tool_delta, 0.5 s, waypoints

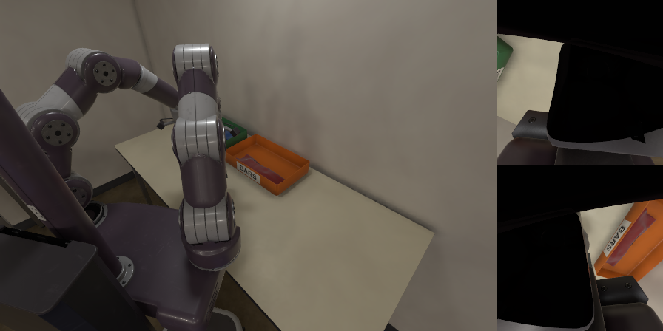R -135 540 742, 1 100 4, 22 -5 97, 3. L -240 539 764, 1 100 5, -22 5 -97, 5. Base. Camera 760, -2 62 78, 100 3 0

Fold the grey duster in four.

R499499500500499499503 L500501500500501499502 B515508471
